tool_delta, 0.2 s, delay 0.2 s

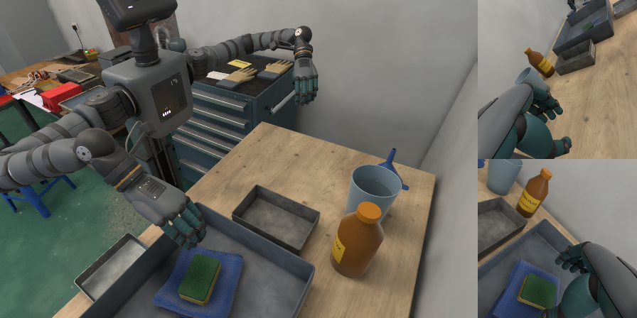R -146 445 313, 8 100 -4, 90 -9 -42, 76, tips 15 1 125, 21 93 126, 4 92 126, -12 93 121, -27 93 108. L 179 455 826, -2 98 -21, 7 21 98, 36, tips 15 -21 124, 21 -73 126, 4 -72 126, -13 -73 121, -28 -75 109. Camera 628, -4 65 75, 100 6 0

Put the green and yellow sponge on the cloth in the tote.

done
